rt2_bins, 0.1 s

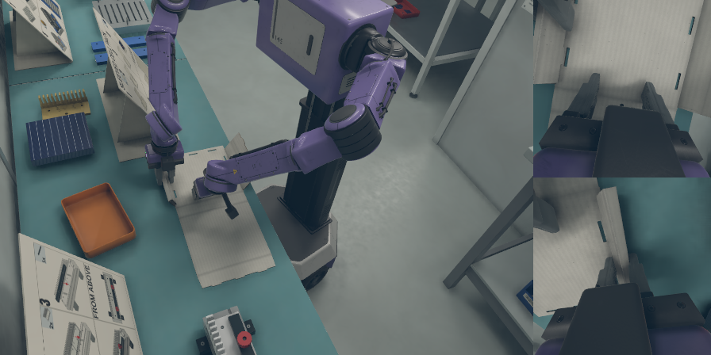R 541 -14 873, 7 -2 -100, 96 -28 7, 22. L 463 91 870, -12 -49 -86, -97 24 0, 66. Base. Camera 877 742 1820, -46 -47 -75, -79 61 10

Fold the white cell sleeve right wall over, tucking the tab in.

0 127 128 127 128 128 128 196 128 128 128 128 128 128 76 128 128 128
